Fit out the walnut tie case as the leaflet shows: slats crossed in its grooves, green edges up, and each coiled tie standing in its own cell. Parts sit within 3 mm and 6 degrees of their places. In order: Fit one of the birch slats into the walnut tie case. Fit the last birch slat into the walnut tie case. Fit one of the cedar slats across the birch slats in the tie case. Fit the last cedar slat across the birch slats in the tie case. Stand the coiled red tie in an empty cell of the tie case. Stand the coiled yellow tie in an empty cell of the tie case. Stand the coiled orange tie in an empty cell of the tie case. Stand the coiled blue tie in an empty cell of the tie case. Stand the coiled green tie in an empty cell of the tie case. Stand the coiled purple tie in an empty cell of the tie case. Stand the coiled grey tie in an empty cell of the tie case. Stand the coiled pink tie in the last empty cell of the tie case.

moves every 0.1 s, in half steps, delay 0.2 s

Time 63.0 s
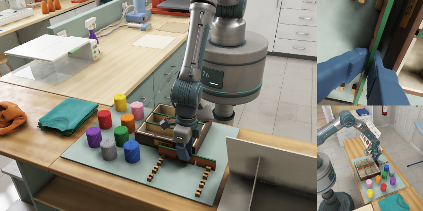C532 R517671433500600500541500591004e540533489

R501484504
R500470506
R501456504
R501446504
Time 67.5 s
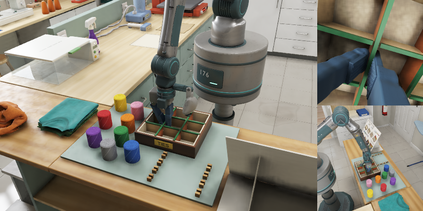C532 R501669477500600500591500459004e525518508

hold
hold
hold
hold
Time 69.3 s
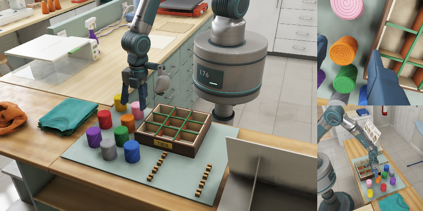C532 R473650482501600500591499459064e516512523

R410504513
R425506512
R451508508
R474508504
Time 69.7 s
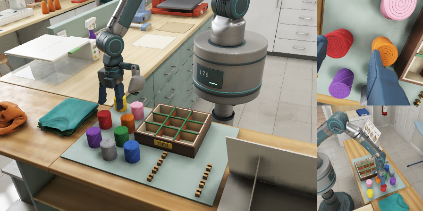C532 R452651485501600500591499459064e506521525

R494504500
R500500500
hold
hold
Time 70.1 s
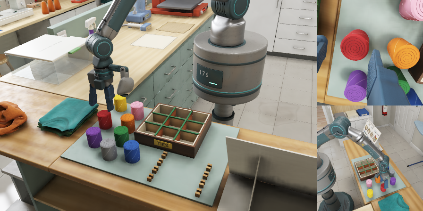C532 R446653486501600500591499459064e504523525

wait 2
R504496499
hold
R504496499
hold
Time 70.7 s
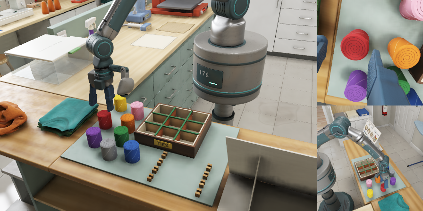C532 R446653485500600500591500459064e504523525

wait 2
R504508501
R504522501
R502536500
R500542500
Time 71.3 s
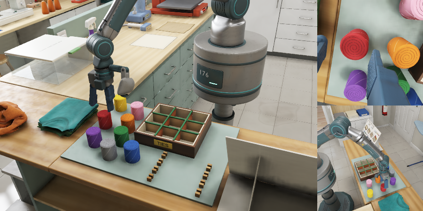C532 R447654485500600500591500459064e503524525

R500534502
R499520504
R499506504
R501502502
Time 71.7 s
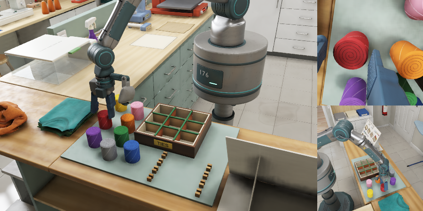C532 R446662485500600500591500459064e501529523

hold
R502498500500500500480
hold
hold
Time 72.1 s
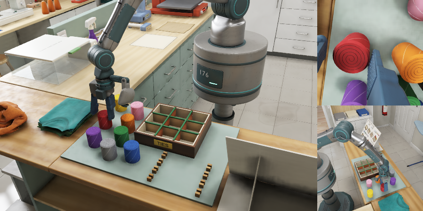C532 R446663486500600500591500459064e501530523

hold
hold
hold
R504498501500500500492
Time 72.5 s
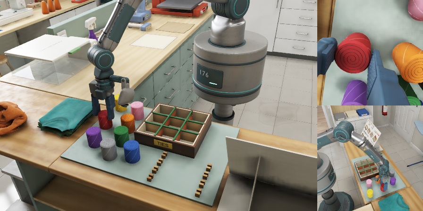C532 R446663486500600500591500459051e501530523

hold
hold
R506482501
R510462502
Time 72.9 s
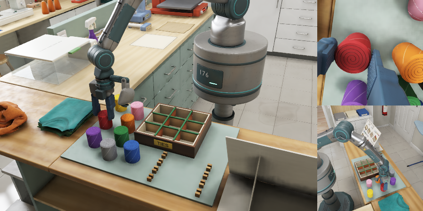C532 R446663486500600500591500459051e501530523

R522434503
R538414503
R565416506
R588434510
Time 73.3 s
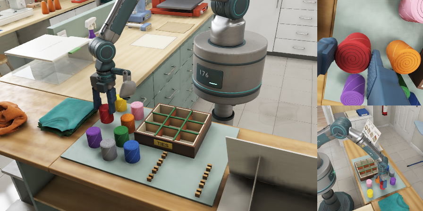C532 R450651486500600499591500459051e506520526

R602458513
R608476512
R612492513
R614498516
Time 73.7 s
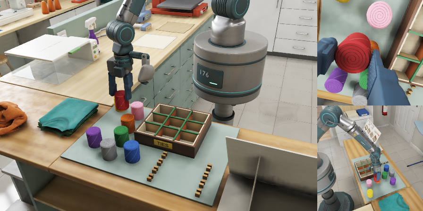C532 R470642488500600500591500459051e519505528

R613502518
R611506517
R599512516
R581516516
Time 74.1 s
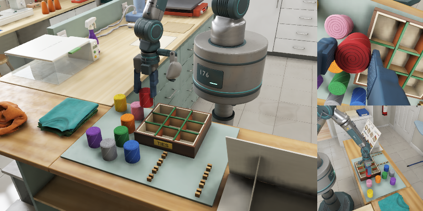C532 R494642491500600500591500459051e530498528

R553520511
R527518507
R510510502
hold
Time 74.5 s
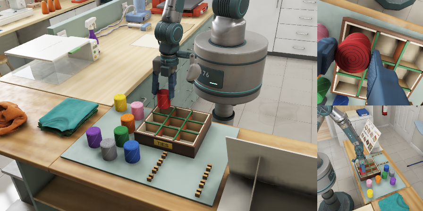C532 R506647493500600500591500459051e534497526

hold
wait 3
R499498504
hold
hold
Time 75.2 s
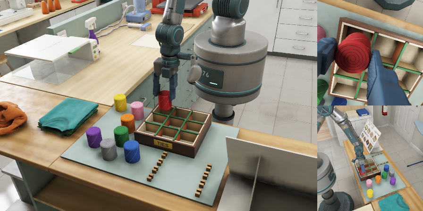C532 R506647493500600500591500459051e534497526

hold
R500512500
R500528500
R500544502
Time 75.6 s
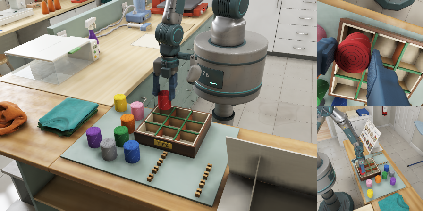C532 R506647494500600500591500459051e533498525

R500550502
R500542500
R500526500500500502500
R500510502
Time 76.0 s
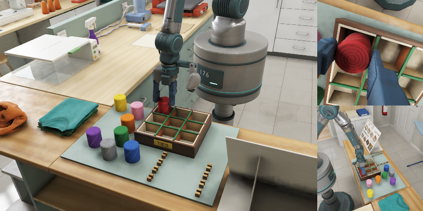C532 R506657493501600500591499459051e528505520

R501502502
hold
hold
R501500502
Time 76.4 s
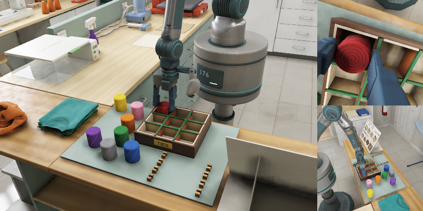C532 R506660493500600500591500459051e527506519

R500504502
R500504502
R501502502500500500514
R501500502500500500513
hold
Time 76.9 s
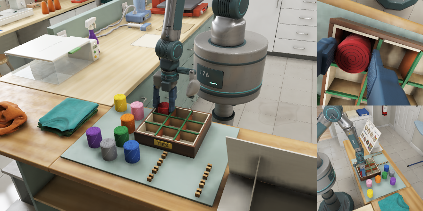C532 R505661493500600500591500459051e527507518

hold
R501498502
hold
hold
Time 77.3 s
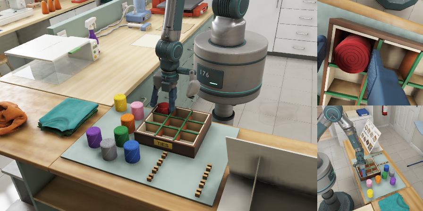C532 R506661494500600500591500459064e527507518

hold
R504486501
R504472501
R501460502
R492456506
R465466518
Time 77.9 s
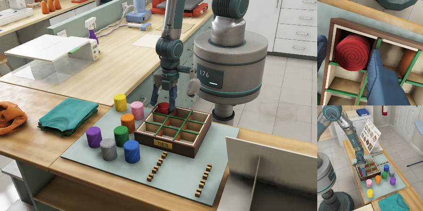C532 R506658494500600500591500459064e529504520

R437480530
R418492539
R409496543
R406498547
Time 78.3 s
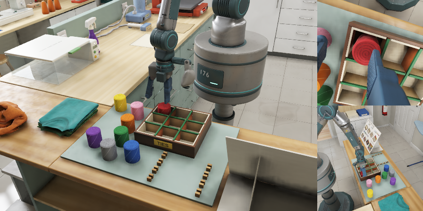C532 R497652498500600500591500459064e525502527

R405500549
R407500549
R412500546
R422500540
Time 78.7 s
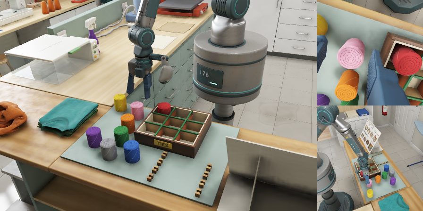C532 R476652508501600500591499459064e514505535

R437502532
R457502522
R476502513
R490498506
